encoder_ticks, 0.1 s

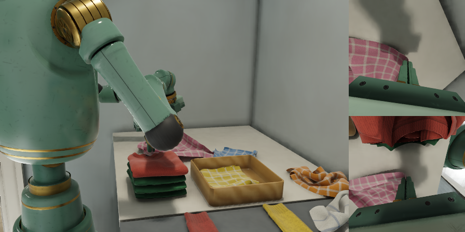R joints 28 31 -57 123 83 -126 37, 310 -108 861, 3 10 -99, -96 27 0, 2. L joints 38 -2 -38 80 45 -114 -10, 527 42 868, 30 2 -95, 95 7 30, 2. Torso joints 380. Base. Camera -233 -977 1222, 58 78 -24, 81 -59 1
2368,2400,1403,3453,2989,618,2468,2,2481,2028,1611,2953,2565,746,1933,2,380,0,0,2048

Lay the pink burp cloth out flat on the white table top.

2369,2400,1400,3456,2992,614,2473,0,2492,2051,1585,2957,2552,803,1878,0,380,0,0,2048
